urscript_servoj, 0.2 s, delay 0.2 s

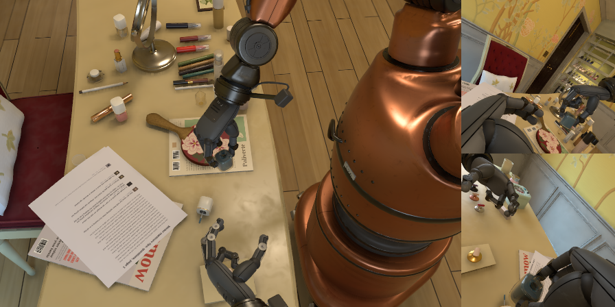R joints -27 44 -3 107 21 2 -29, 478 101 963, -11 18 -98, 85 53 0, 15, tips 13 19 104, 13 56 105, 6 38 53, -9 36 47. L joints 73 81 74 76 -11 72 -11, 462 258 973, -44 -89 -10, -90 43 6, 61, tips 12 -2 104, 20 -76 106, 5 -76 106, -9 -34 55. Torso joints 130. Camera 507 545 1619, -6 -57 -82, -100 10 0
servoj([-0.4681, 0.7632, -0.0602, 1.8742, 0.3699, 0.0402, -0.4982]) # right
rq_move(208) # right
set_thumb([0.013, 0.019, 0.104]) # right
set_index([0.013, 0.056, 0.105]) # right
set_middle([0.006, 0.038, 0.053]) # right
set_ring([-0.009, 0.036, 0.047]) # right
servoj([1.2736, 1.4195, 1.2967, 1.3351, -0.2006, 1.2637, -0.1979]) # left
rq_move(62) # left
set_thumb([0.012, -0.002, 0.104]) # left
set_index([0.020, -0.076, 0.106]) # left
set_middle([0.005, -0.076, 0.106]) # left
set_ring([-0.009, -0.034, 0.055]) # left
set_torso([0.130])

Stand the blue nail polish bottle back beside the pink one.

servoj([-0.4545, 0.8710, -0.2579, 1.7102, 0.4662, 0.0262, -0.3714]) # right
rq_move(254) # right
set_thumb([0.014, 0.037, 0.100]) # right
set_index([0.015, 0.039, 0.100]) # right
set_middle([0.006, 0.037, 0.053]) # right
servoj([1.5831, 1.2861, 1.3370, 1.7254, -0.2085, 0.7946, -0.1672]) # left
rq_move(61) # left
set_thumb([0.013, -0.002, 0.104]) # left
